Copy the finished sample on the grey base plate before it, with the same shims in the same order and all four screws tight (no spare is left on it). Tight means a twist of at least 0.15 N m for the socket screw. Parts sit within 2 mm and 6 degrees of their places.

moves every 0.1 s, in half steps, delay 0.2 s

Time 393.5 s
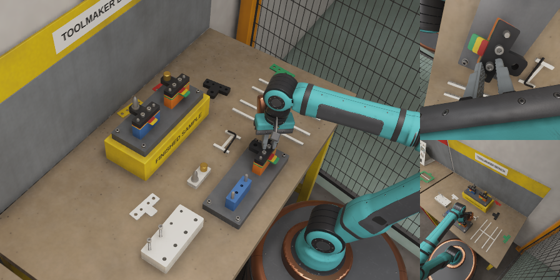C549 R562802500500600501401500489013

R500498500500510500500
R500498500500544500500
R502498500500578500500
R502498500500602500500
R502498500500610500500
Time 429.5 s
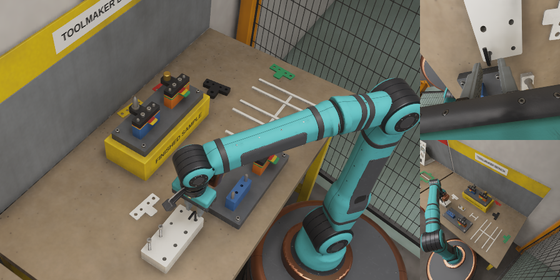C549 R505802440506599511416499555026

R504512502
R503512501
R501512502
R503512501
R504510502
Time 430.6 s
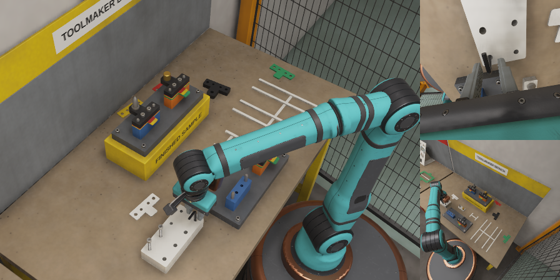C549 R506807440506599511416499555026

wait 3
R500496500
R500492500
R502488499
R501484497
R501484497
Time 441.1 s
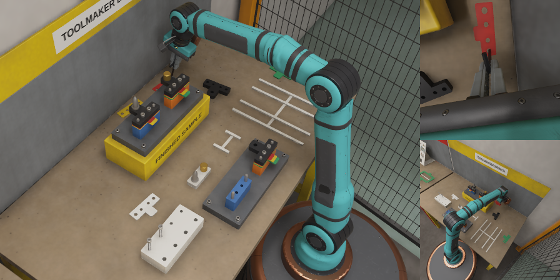C549 R485808597485598511418481554006

hold
hold
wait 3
R503498498
R505498497
hold
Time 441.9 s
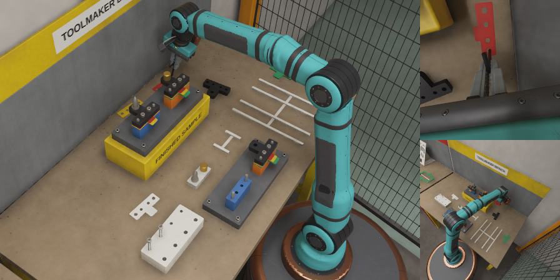C549 R485808597485598511418481554006

R506498494
R504498495
hold
R502498499
R503498501
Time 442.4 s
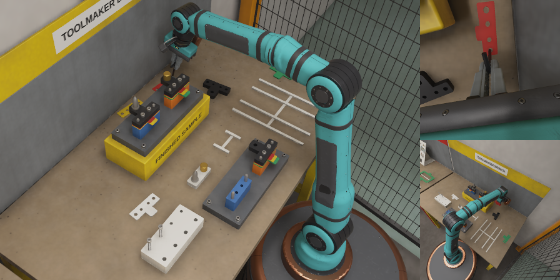C549 R486808596484598511418481554006

R504498502
R507498503
R508498505
R510498508
R511498510
R512498511
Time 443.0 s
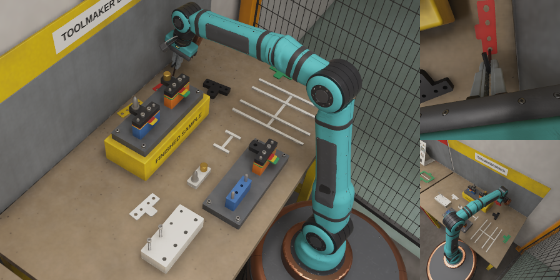C549 R487808597484598511418481554006

R512498511
R512498511
R512498511
R512498511
R512498511
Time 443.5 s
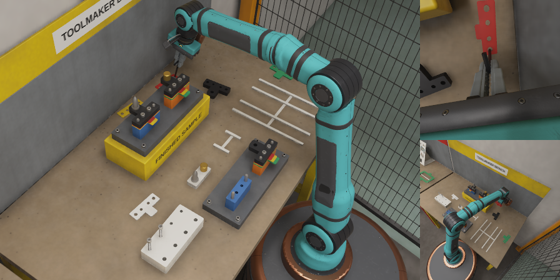C549 R489808600484598511418481554006

R512498511
R512498511
R512498511
R512498511
R512498511
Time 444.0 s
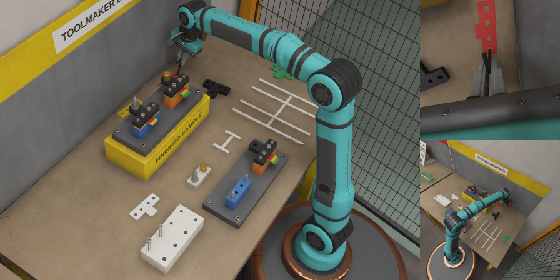C549 R491808603484598511418481554006

hold
hold
R502498499
hold
hold
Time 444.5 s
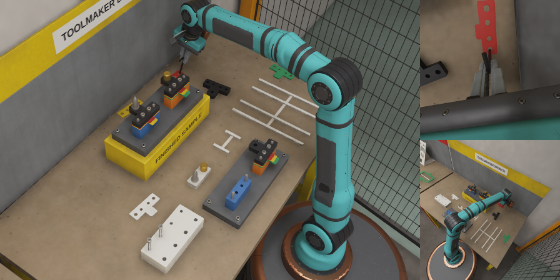C549 R493808605484598511418481554006

hold
R506498501
R510498508
R513498513
R514498515
R515498512
R516498513
R516498513
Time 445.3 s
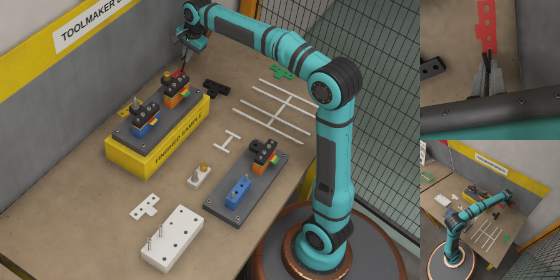C549 R495808608484598511418481554006

R514498515
R514498515
R514498515
R516498513
R516498513
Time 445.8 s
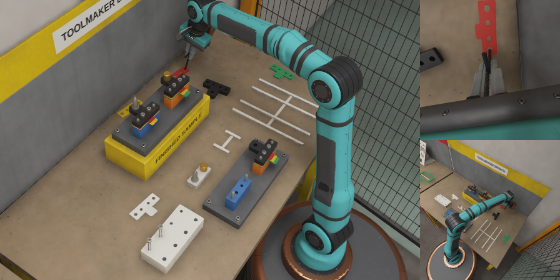C549 R499808611484598511418481554006

R516498513
R514498515
R514498515
R514498515
R516498513
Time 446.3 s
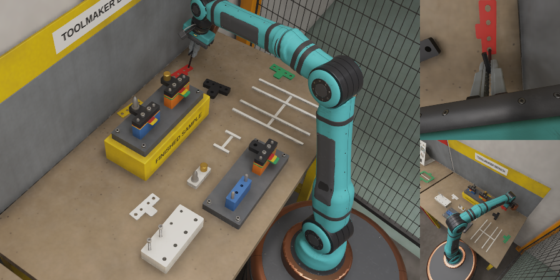C549 R502808615484598511418481554006

R514498515
R514498515
R512498514
R512498514
R512498514
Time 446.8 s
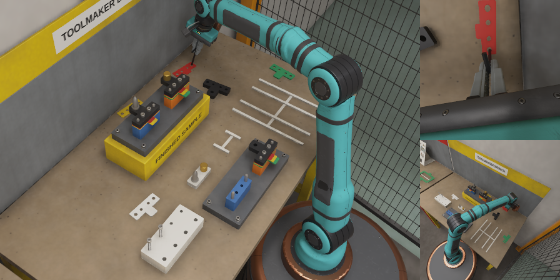C549 R505808618484598511418481554006

R513498516
R514498515
R514498515
R513498516
R513498516
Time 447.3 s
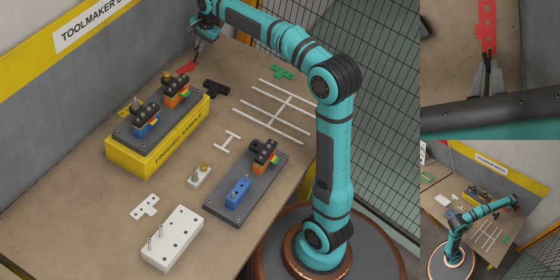C549 R507808622484598511418481554006

R513498516
R513498516
R513498516
R510498512
R508498509
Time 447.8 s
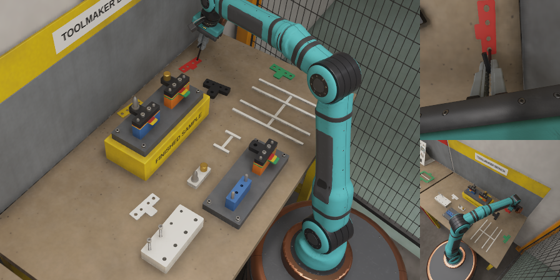C549 R510808626484598511418481554006

R506498506
hold
hold
hold
R502488496
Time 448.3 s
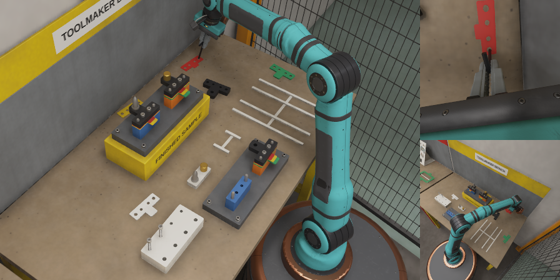C549 R511808628484598511418481554006

R502478492
R495468482
R483466470
R461478454
R441490443
R430496433
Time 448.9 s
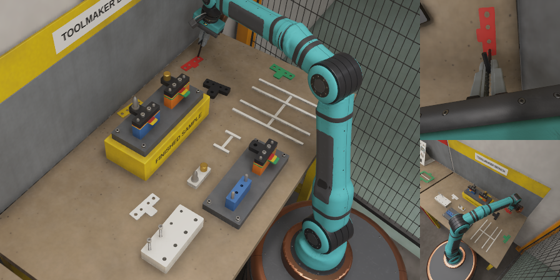C549 R509804625485598511418481554006

R430498429
R430498429
R429500432
R429498434
R430494433
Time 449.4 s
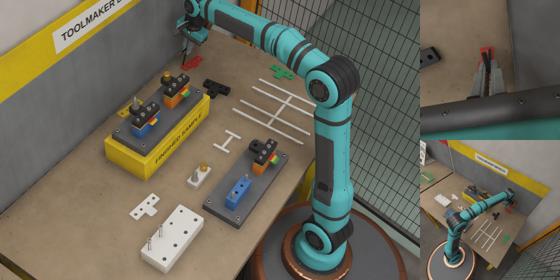C549 R494804611485598511418481554006

R438494431
R447498430
R456502433
R465504439
R472502449
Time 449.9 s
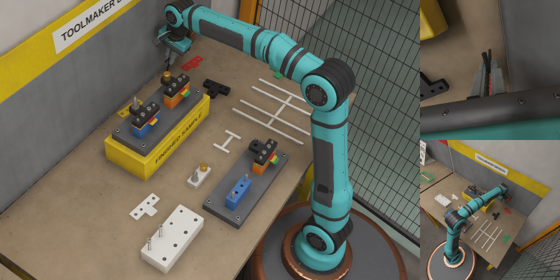C549 R480804596485598511418481554006

R477500458
R482498469
R489500479
R492500488
hold
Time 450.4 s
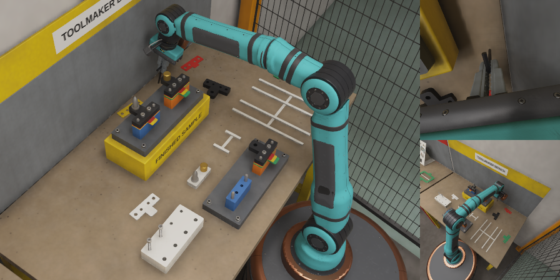C549 R474805586485598511418481554006

hold
R502496499
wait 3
R499498496
R496498491
R494498487
R493496486
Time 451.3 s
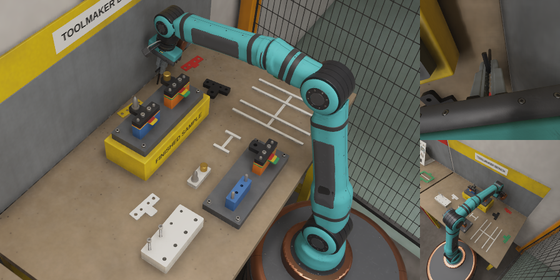C549 R473805586485598511418481554006

R491496487
R491496487
R491496487
R493496486
R493496486
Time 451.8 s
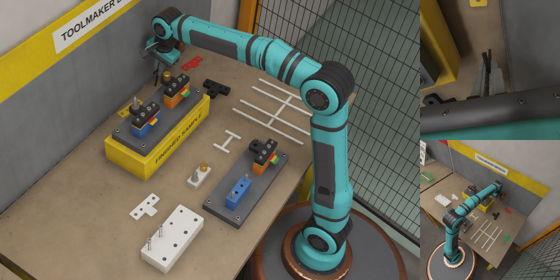C549 R471805583485598511418481554006

R494496487
R494498487
R494498487
R494496487
R493496486
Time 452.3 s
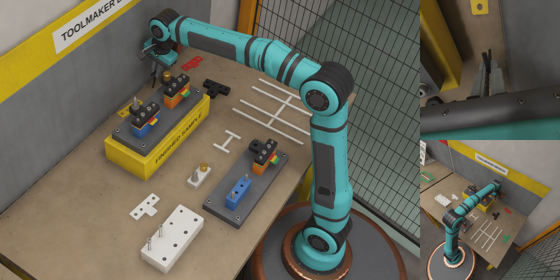C549 R470805581485598511418481554006

R493496486
R493496486
R494496487
R494496487
R494498487
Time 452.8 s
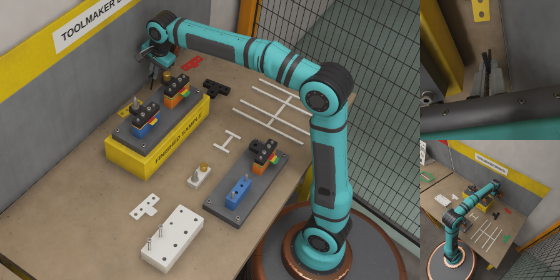C549 R468804578485598511418481554006

R492498488
R492498488
R492496488
R494496487
R494498487
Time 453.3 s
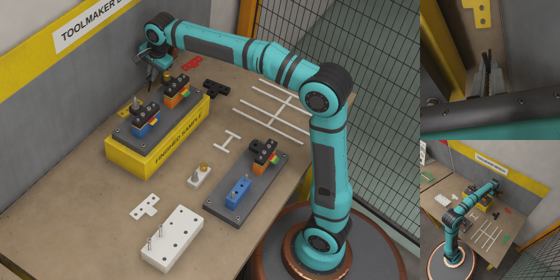C549 R466805575485598511418481554006

R493498486
R493500486
R493498485
R493498485
R492498488
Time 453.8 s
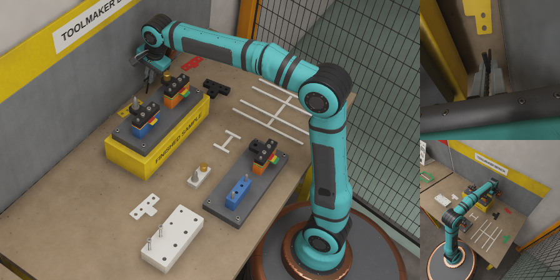C549 R464805573485598511418481554006

R492498488
R495496489
R495496489
R497496488
R494498487
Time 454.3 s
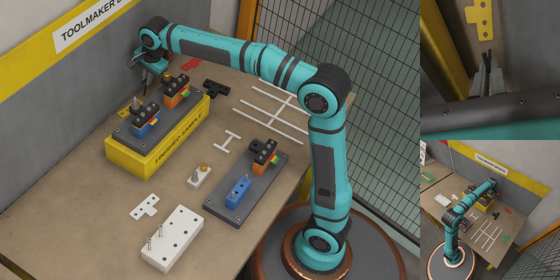C549 R462805570485598511418481554006

R494498487
R494498487
R494498487
R494498487
R494496487
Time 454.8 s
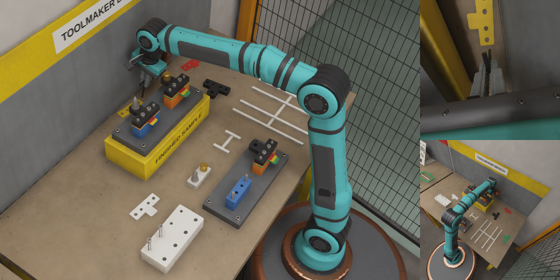C549 R461805568485598511418481554006

R494496487
R493498486
R491498487
R493498490
hold
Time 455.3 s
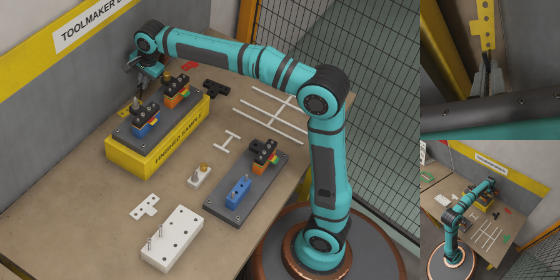C549 R459805565485598511418481554006

hold
hold
R502498496
R501500494
R501502494
R501504497
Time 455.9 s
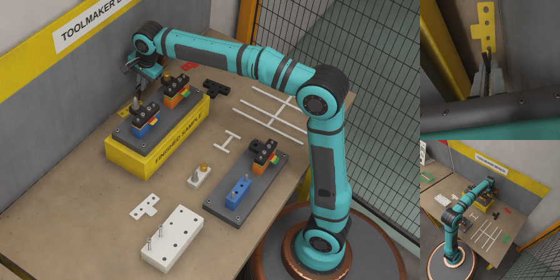C549 R458805564485598511418481554006

R500504500
R500504500
R502504499
R502504499
R503504498
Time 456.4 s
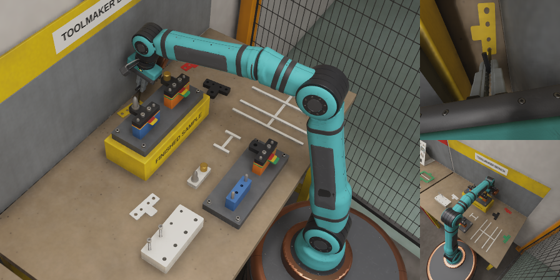C549 R458806564485598511418481554006

R502504499
R502504499
R502504499
R503506501
R503506501
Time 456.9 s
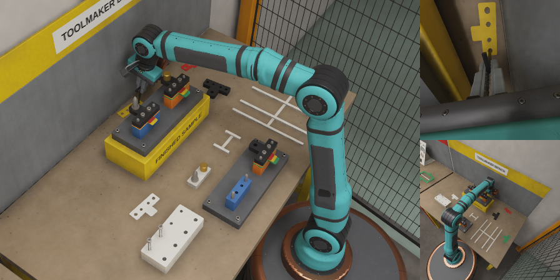C549 R458808564485598511418481554006

R500504500
R502498499
hold
hold
R502498499
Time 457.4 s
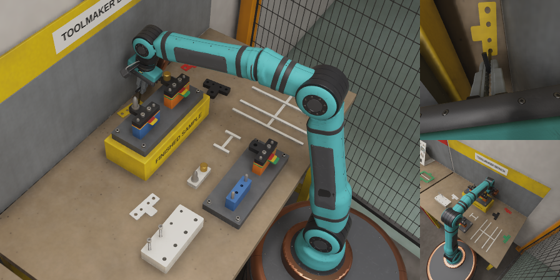C549 R458808564485598511418481554006

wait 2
R503498501
R505498504
R508498509
R510498515
R514498517
R515498519
R515498519
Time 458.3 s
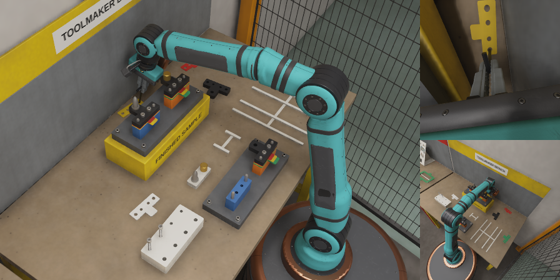C549 R459808565484598511418481554006

R515498519
R515498519
R515498519
R514498517
R514498517
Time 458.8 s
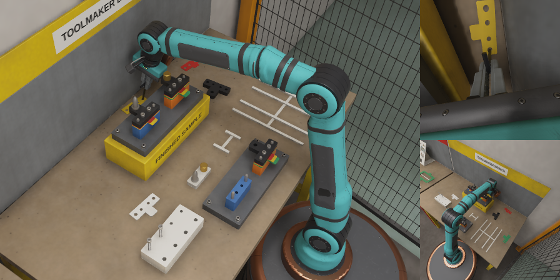C549 R462808569484598511418481554006

R515498519
R515498519
R515498519
R514498517
R514498517
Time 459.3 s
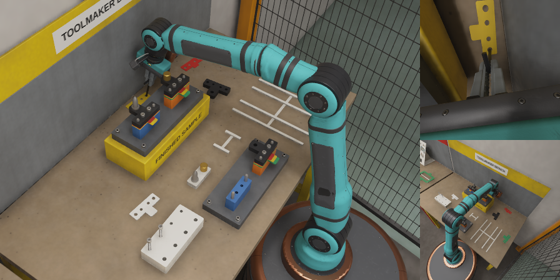C549 R465808574484598511418481554006

R518498517
R520498516
R521498515
R519498514
R519498514
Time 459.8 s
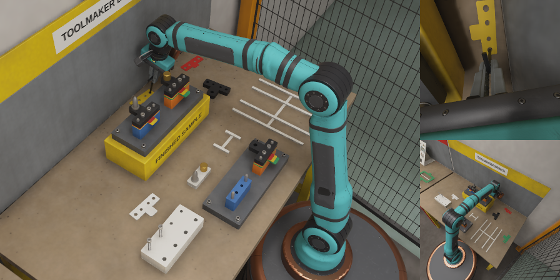C549 R468808578484598511418481554006

R520500516
R521500515
R521500515
R520498513
R519500514
